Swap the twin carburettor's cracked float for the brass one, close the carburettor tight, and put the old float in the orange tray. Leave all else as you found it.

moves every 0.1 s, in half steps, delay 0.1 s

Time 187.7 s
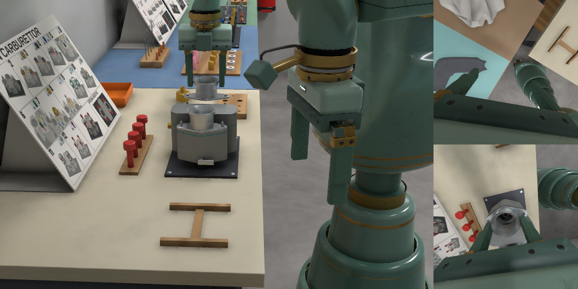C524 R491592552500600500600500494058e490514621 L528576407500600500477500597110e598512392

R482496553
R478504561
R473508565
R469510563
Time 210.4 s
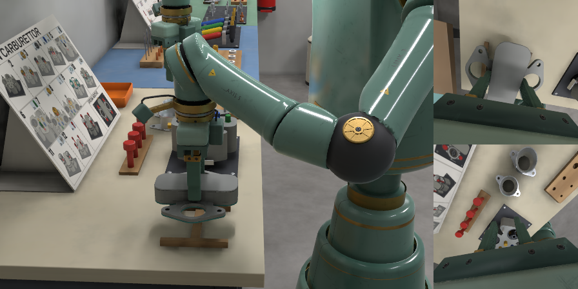C524 R476593559501600500566499575035e491515624 L489613463500600500506500600060e545575421

R514502432498476501500 L500530497
R514502432500478500500 L501522502
R515502439500480500500 L501514502
R513500450497482500500 L500508503
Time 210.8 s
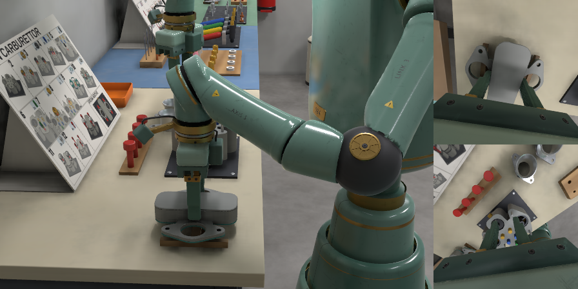C524 R479594542500600501550499587031e485515610 L488621463500600500506500600060e547579423

R510500463497486500500 L500504503
R506502475500490500503
R505502486 L501500502
R502500496500500500496
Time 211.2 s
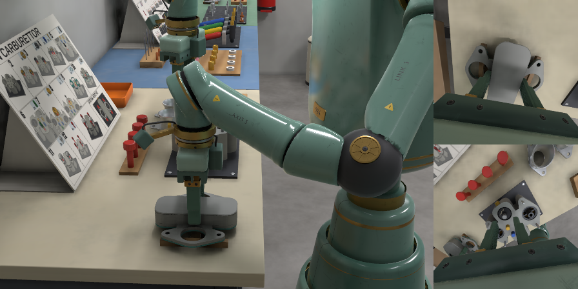C524 R480594536501600500543499590034e484515604 L488622463500600500506500600060e548579423

hold
hold
hold
hold
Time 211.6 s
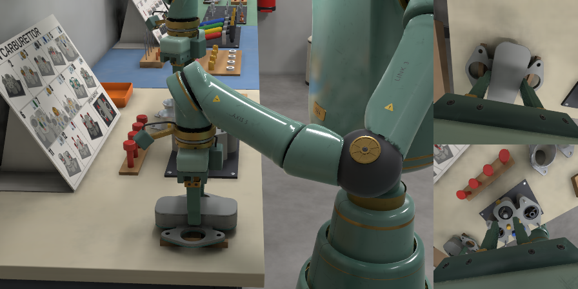C524 R480594536501600500544500590030e484515604 L488622463500600500506500600060e548580423

R500506500
R500512500500500500496
R503520500
R503526500498500501496
R503530500
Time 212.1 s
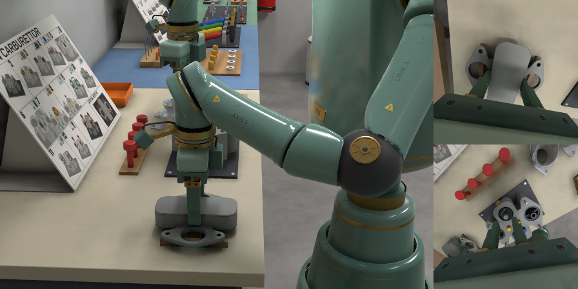C524 R480598536501600500544500590024e483518604 L488622463500600500506500600060e548580423

R501530502
R502524499
R502516499
R500508500
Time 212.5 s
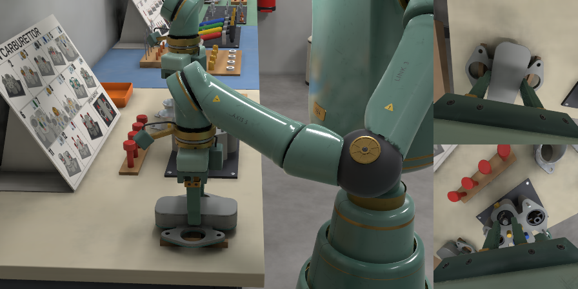C524 R480604536500600500544500590024e482521603 L488622463500600500506500600060e548580423

hold
hold
hold
R503498500500500500497
hold
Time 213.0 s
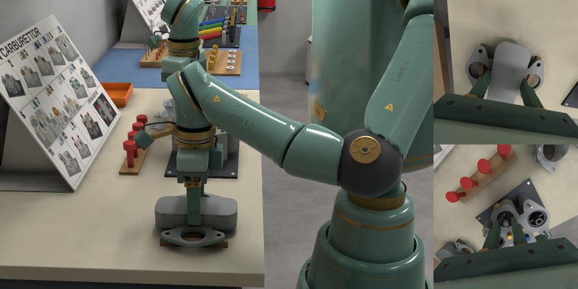C524 R480604536500600500544500590024e482522603 L488622463500600500506500600060e548580423

R503500500500500500497
R503500500500500500497
R503500500500500500497
R500498500500500500497
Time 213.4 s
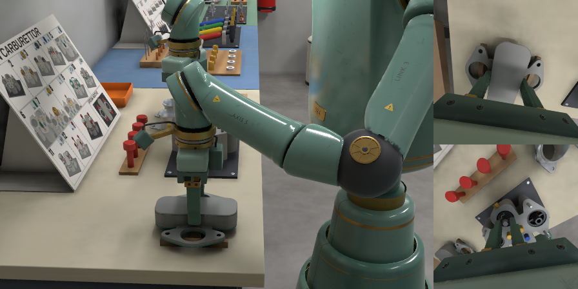C524 R481604536500600500544500590016e482522603 L488622463500600500506500600060e548580423

R500498500500500500497
R500498500500500500497
R501500502500500500497
R503500500500500500497
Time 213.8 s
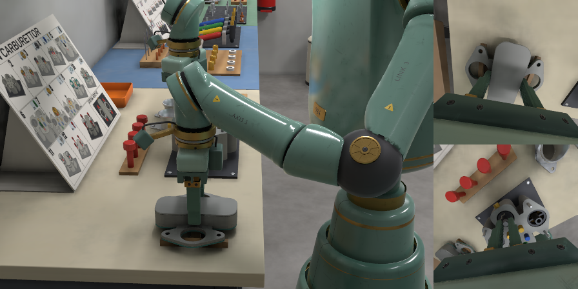C524 R480604536501600500544500590011e482522603 L488622463500600500506500600060e548580423

hold
hold
hold
R501498502
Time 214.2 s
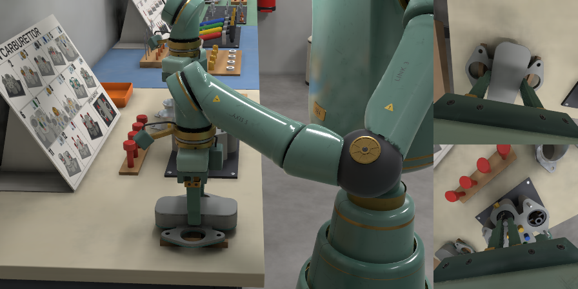C524 R481604536501600500544500590011e482522603 L488622463500600500506500600060e548580423

R501494502
R500490500
R500486500
R500482500
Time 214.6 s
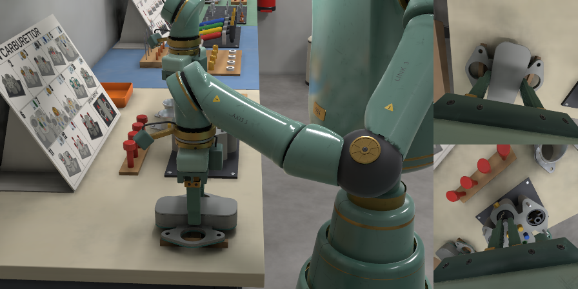C524 R480603536501600500544500590011e483521603 L488622463500600500506500600060e548580423

R503480500
R503480500
R503480500
R501480502
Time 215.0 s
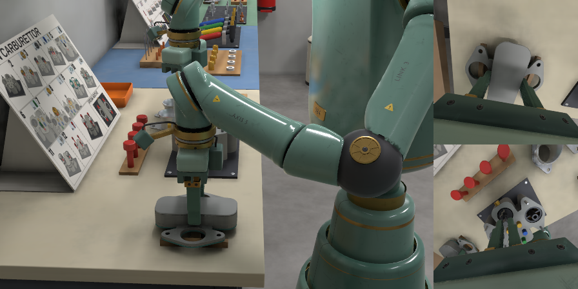C524 R481599536501600500544500590011e483518604 L488622463500600500506500600060e548580423

R500480500
R500484500
R500486500
R501490502
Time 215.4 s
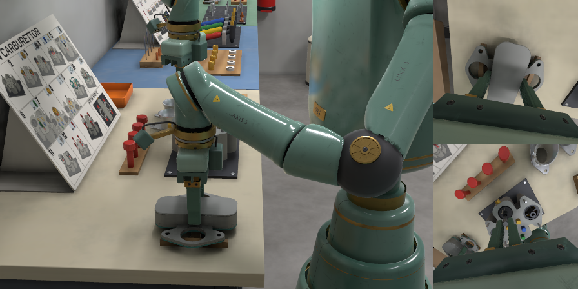C524 R481595536501600500544500590011e483516604 L488622463500600500506500600060e548580423

R501492502
hold
hold
hold
R500490510
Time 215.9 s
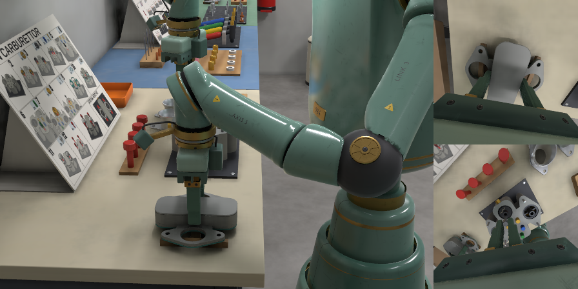C524 R481594536501600500544500590011e484516605 L488622463500600500506500600060e548580423

R498480521
R498480537
R494486552500502500500
R493490570500506500500
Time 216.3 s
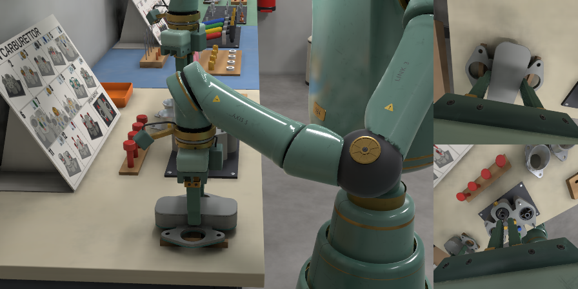C524 R480591542500600499544500590011e486513613 L488622463500600500506500600060e548580423

R493492585500510500500e535490574
R493496590502512499500
R492500593503512500500
R491506592503512500500
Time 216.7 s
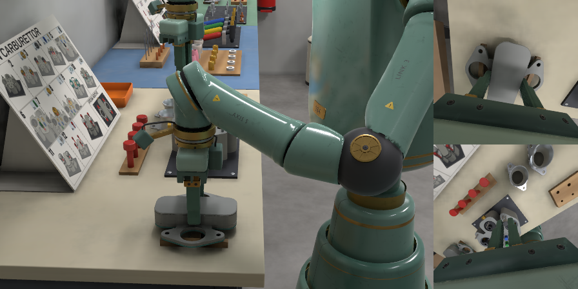C524 R478590560501600499550500586011e495513630 L488622463500600500506500600060e548579424

R490510590500512500500
R491514592500512500500
R495516591502512499500
R497518590503512500500e559536559
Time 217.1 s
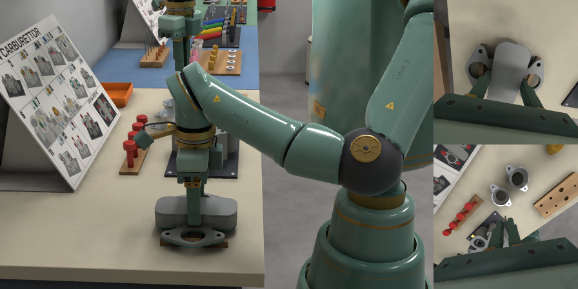C524 R476593582501600499559500581011e508517644 L488622463500600500506500600060e548579424

R497520590501512502500
R497522590502512499500
R495520591503510500500
R495522594503510500500
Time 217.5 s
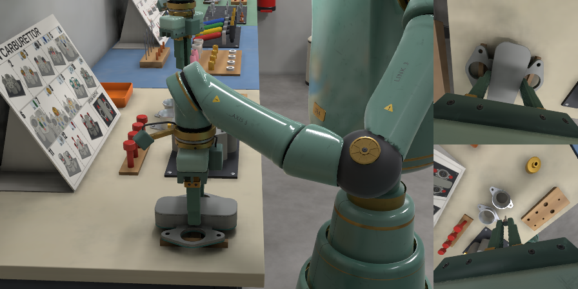C524 R476597602501600499565500576011e522524655 L488622463500600500506500600060e548580423

R489522596501510502500
R489526596500510500500
R492528593502508499500
R493528575503506500500
